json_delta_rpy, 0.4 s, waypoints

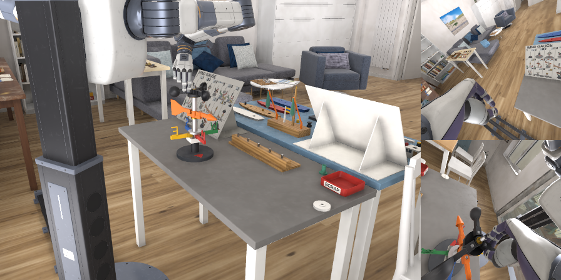R 420 -81 290, -4 3 -100, -87 -49 2, 10, tips 15 35 124, 23 60 125, 6 58 125, -10 43 56, -22 41 51. L 418 402 513, 5 -13 -99, -94 -35 0, 0, tips 15 -38 125, 16 -56 126, 6 -44 74, -10 -40 66, -22 -39 59. Base. Camera -754 -812 598, 82 44 -36, 47 -88 0

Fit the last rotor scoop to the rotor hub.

{"right": {"position": {"x": 0.3, "y": -0.3, "z": -0.5}, "grip": 0.17, "thumb": {"thumb_x": -0.1, "thumb_y": -4.0, "thumb_z": 0.5}, "index": {"index_x": 0.4, "index_y": 4.3, "index_z": 0.2}, "middle": {"middle_x": 0.2, "middle_y": 4.3, "middle_z": 0.4}, "ring": {"ring_x": -0.3, "ring_y": -0.5, "ring_z": 0.1}, "little": {"little_x": 0.6, "little_y": -0.5, "little_z": 0.4}}, "left": {"position": {"x": 0.2, "y": -0.1, "z": 0.0}, "thumb": {"thumb_x": -0.7, "thumb_y": -0.2, "thumb_z": -0.2}, "index": {"index_x": -0.2, "index_y": -0.1, "index_z": 0.0}, "middle": {"middle_x": 0.0, "middle_y": 0.0, "middle_z": 0.1}, "ring": {"ring_x": -0.1, "ring_y": -0.4, "ring_z": -0.6}, "little": {"little_x": 0.4, "little_y": 0.1, "little_z": 0.2}}}
